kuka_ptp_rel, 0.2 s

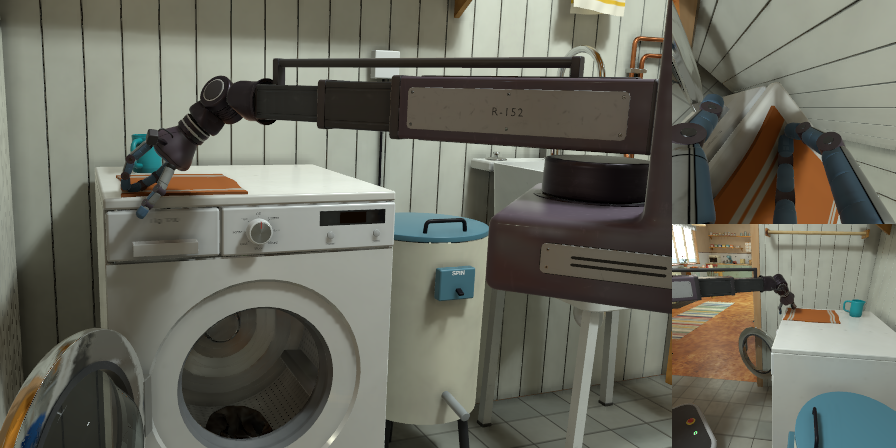R joints 10 123 123 31 -54 6, 885 -46 865, 65 31 -69, 72 -53 44, 49, tips 0 -81 147, 9 4 147, -4 5 146. Torso joints 554. Camera -3 979 1052, 40 -90 -19, -91 -41 3

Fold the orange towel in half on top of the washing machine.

PTP_REL {A1 -0.10, A2 -0.3, A3 -0.3, A4 -0.14, A5 -0.07, A6 -0.11}
GRIP(48.5)
